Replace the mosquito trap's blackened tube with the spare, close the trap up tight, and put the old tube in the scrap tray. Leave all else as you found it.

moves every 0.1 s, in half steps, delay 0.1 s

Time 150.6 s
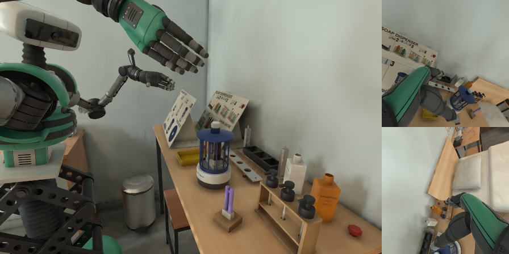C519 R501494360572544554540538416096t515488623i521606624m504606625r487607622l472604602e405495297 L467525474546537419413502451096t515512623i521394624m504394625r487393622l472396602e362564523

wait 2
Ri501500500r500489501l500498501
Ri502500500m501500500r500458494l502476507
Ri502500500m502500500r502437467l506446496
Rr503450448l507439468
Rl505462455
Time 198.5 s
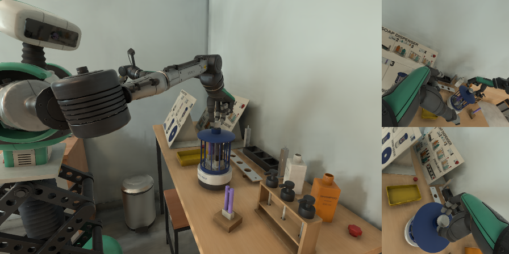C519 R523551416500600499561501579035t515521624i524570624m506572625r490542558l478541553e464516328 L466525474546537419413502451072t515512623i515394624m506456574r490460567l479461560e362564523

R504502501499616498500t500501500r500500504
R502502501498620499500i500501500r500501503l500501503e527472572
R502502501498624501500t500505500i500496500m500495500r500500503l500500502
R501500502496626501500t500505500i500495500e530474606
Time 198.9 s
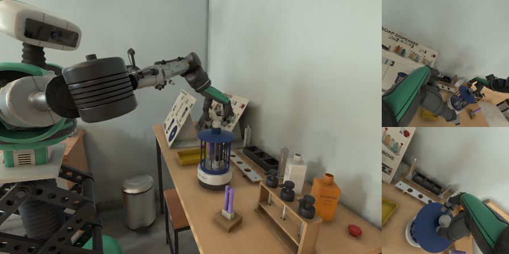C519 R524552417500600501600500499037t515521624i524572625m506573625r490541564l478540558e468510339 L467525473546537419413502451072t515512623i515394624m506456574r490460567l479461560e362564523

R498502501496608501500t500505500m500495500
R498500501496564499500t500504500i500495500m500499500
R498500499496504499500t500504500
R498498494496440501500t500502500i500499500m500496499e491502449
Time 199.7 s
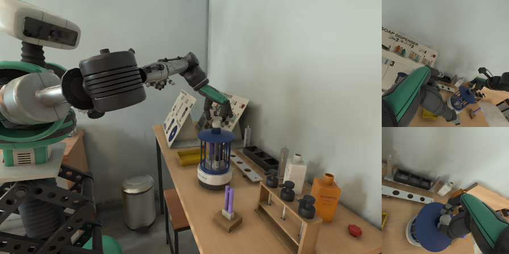C519 R524552417499600500599501510020t517530624i523562624m507568625r490540564l479539557e466511333 L466525473546537419413502451072t515512623i515394624m506456574r490460567l479461560e362564523

R501502498500384500500t499511497r500500497
R505498497502388499500i500498500l500500498
R503502497502388501500t499511497m500492497r500500497l500500498
R503500497502388501500t499512497i500499500l500500498
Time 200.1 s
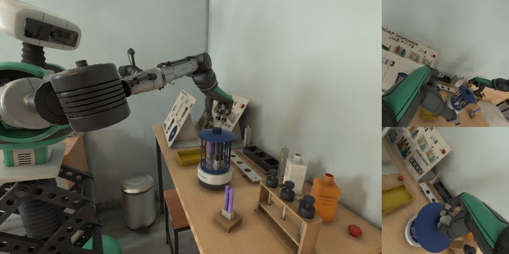C519 R523552417500600499562501579018t517530624i523560624m506567625r490540561l479539555e464516328 L466525474546537419413502451072t515512623i515394624m506456574r490460567l479461560e362564523

R504500499502386501500r500501497l500501498e525512549
R502502501502382501500
R501502502502378501500
R499502502502404501500t498511497r500501498l500501499
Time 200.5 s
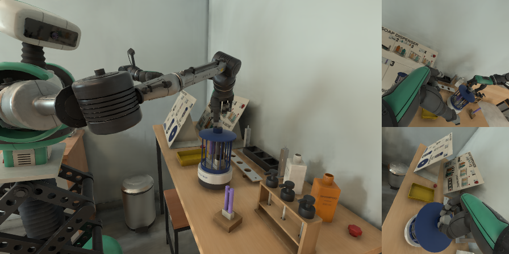C519 R524551416500600499497501600018t517531624i523559624m506567625r490541558l479540552e469518337 L466525473546537419413502451072t515512623i515394624m506456574r490460567l479461560e362564523

R499500504502450501500
hold
R500500500t497511497m500492498r499502499l500501499
hold
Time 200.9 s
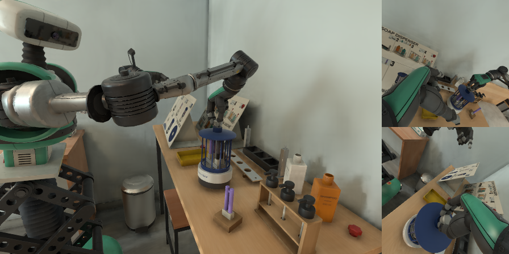C519 R524551416500600500455500590017t517531624i523559624m506567625r490542556l478541551e472519349 L467525473546537419413502451072t515512623i515394624m506456574r490460567l479461560e362564523

hold
Rt497509498m500493498
R498498501t497508498
R498494499t497507498i500501500
